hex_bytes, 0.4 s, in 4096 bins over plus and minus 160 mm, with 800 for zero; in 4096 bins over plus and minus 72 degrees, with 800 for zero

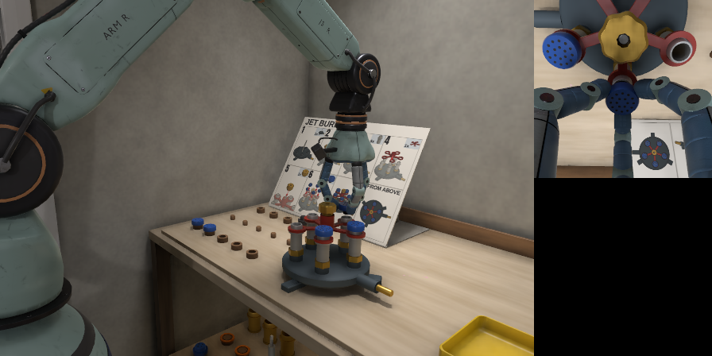R 159 235 777, -1 100 -1, -19 1 98, 26, tips 0 -22 146, 18 10 146, -19 11 146. Camera 379, 0 23 97, 100 0 0

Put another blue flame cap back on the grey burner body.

80380A86C800800800EA68007DB80D82E81F8147D581A813
